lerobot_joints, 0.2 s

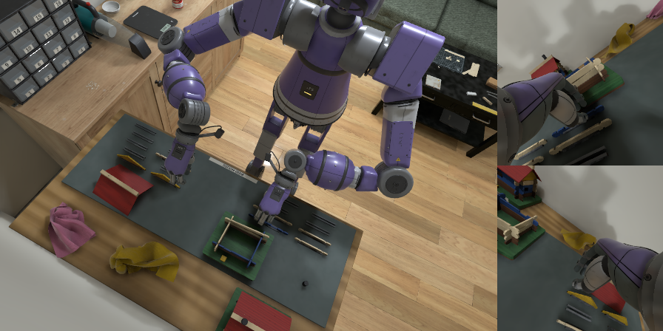R joints 38 55 -40 121 31 -74 50, 442 -225 135, 0 0 -100, 100 0 0, 15, tips 15 32 124, 23 62 126, 6 62 125, -10 41 66. L joints 48 33 -82 115 -12 -80 86, 408 45 49, 26 0 -97, -97 -1 -26, 13, tips 15 -33 124, 24 -61 126, 6 -60 126, -10 -40 66. Torso joints 522. Base. Camera 739 54 970, -46 -13 -88, -45 89 11
{"right_j1.pos": 38.2, "right_j2.pos": 55.0, "right_j3.pos": -40.3, "right_j4.pos": 120.6, "right_j5.pos": 31.3, "right_j6.pos": -73.6, "right_j7.pos": 49.9, "right_grip.pos": 16, "right_thumb_x.pos": 14.8, "right_thumb_y.pos": 31.8, "right_thumb_z.pos": 124.5, "right_index_x.pos": 23.2, "right_index_y.pos": 61.7, "right_index_z.pos": 125.6, "right_middle_x.pos": 6.1, "right_middle_y.pos": 61.6, "right_middle_z.pos": 125.4, "right_ring_x.pos": -10.0, "right_ring_y.pos": 40.6, "right_ring_z.pos": 65.7, "left_j1.pos": 47.9, "left_j2.pos": 33.1, "left_j3.pos": -82.4, "left_j4.pos": 114.7, "left_j5.pos": -11.7, "left_j6.pos": -80.5, "left_j7.pos": 86.0, "left_grip.pos": 13, "left_thumb_x.pos": 14.9, "left_thumb_y.pos": -33.0, "left_thumb_z.pos": 124.2, "left_index_x.pos": 23.5, "left_index_y.pos": -60.9, "left_index_z.pos": 125.6, "left_middle_x.pos": 6.3, "left_middle_y.pos": -60.4, "left_middle_z.pos": 125.6, "left_ring_x.pos": -9.9, "left_ring_y.pos": -40.0, "left_ring_z.pos": 66.1, "t1.pos": 521.9, "forward.pos": 0.0, "left.pos": 0.0, "turn_left.pos": 0.0}

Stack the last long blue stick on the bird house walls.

{"right_j1.pos": 37.5, "right_j2.pos": 55.2, "right_j3.pos": -40.4, "right_j4.pos": 120.0, "right_j5.pos": 30.8, "right_j6.pos": -72.5, "right_j7.pos": 49.9, "right_grip.pos": 15, "right_thumb_x.pos": 14.8, "right_thumb_y.pos": 31.4, "right_thumb_z.pos": 124.2, "right_index_x.pos": 23.4, "right_index_y.pos": 62.2, "right_index_z.pos": 125.8, "right_middle_x.pos": 6.1, "right_middle_y.pos": 61.8, "right_middle_z.pos": 125.4, "right_ring_x.pos": -10.0, "right_ring_y.pos": 40.2, "right_ring_z.pos": 65.2, "left_j1.pos": 47.4, "left_j2.pos": 32.7, "left_j3.pos": -82.6, "left_j4.pos": 113.6, "left_j5.pos": -12.3, "left_j6.pos": -79.6, "left_j7.pos": 86.4, "left_grip.pos": 13, "left_thumb_x.pos": 15.1, "left_thumb_y.pos": -32.9, "left_thumb_z.pos": 124.4, "left_index_x.pos": 23.6, "left_index_y.pos": -60.3, "left_index_z.pos": 125.7, "left_middle_x.pos": 6.2, "left_middle_y.pos": -60.5, "left_middle_z.pos": 125.6, "left_ring_x.pos": -9.9, "left_ring_y.pos": -40.0, "left_ring_z.pos": 66.2, "t1.pos": 522.0, "forward.pos": 0.0, "left.pos": 0.0, "turn_left.pos": 0.0}
